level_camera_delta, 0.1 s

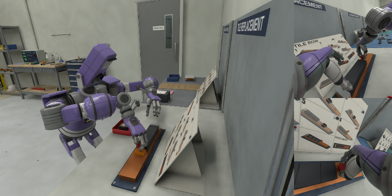R -56 482 679, 0 100 0, 58 0 -82, 20, tips 13 30 123, 25 64 125, 6 65 125, -11 43 56. L 6 423 879, -17 85 -51, -48 38 79, 86, tips 15 4 124, 24 -97 126, 7 -97 125, -10 -40 66. Base. Camera 561, -2 35 94, 100 5 0

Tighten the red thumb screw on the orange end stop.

R499500500500459500485t506533485i495481493m500481491r500500500 L500500500t500500500i500500500m500500500r500500499 B500500500
